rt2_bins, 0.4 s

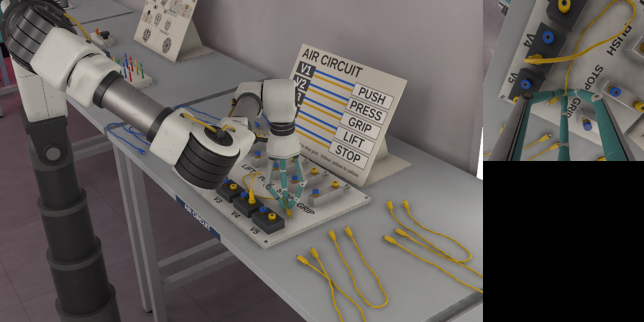R 512 -220 24, -1 0 -100, 99 14 -1, 0, tips 0 -4 200, 3 4 201, -5 5 201. Base. Camera -86 -1457 902, 32 82 -48, 91 -40 -7

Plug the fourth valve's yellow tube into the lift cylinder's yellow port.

0 128 129 126 128 128 128 232 128 128 128 128 128 128 128 128 128 128 128 128
